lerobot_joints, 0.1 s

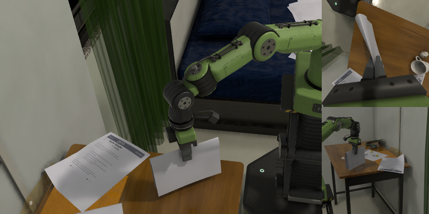R joints 48 64 6 47 6 69 9, 410 -403 888, 4 2 -100, 88 48 5, 6. Torso joints 180. Camera 1195 -177 1832, -70 -25 -67, -24 97 -11
{"j1.pos": 48.3, "j2.pos": 63.5, "j3.pos": 5.6, "j4.pos": 46.8, "j5.pos": 6.4, "j6.pos": 68.9, "j7.pos": 9.4, "grip.pos": 7, "t1.pos": 180.0}

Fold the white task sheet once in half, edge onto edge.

{"j1.pos": 55.5, "j2.pos": 62.1, "j3.pos": 15.1, "j4.pos": 52.7, "j5.pos": 3.4, "j6.pos": 62.4, "j7.pos": 10.4, "grip.pos": 7, "t1.pos": 180.0}
